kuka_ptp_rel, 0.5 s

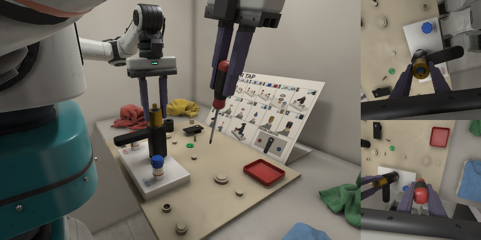R joints 115 42 -91 109 -63 87 -111, 395 -111 303, 0 21 -98, 0 -98 -21, 29. L joints 80 31 -70 124 91 -107 -4, 332 98 190, 0 0 -100, -99 10 0, 41. Torso joints 359. Base. Camera 117 -397 382, 49 79 -36, 85 -53 -2

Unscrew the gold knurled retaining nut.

R: GRIP(0.3)
L: PTP_REL {A1 -0.02, A2 0.10, A3 0.06, A4 0.25, A5 -0.18, A6 0.09, A7 38.49}
L: GRIP(36.9)
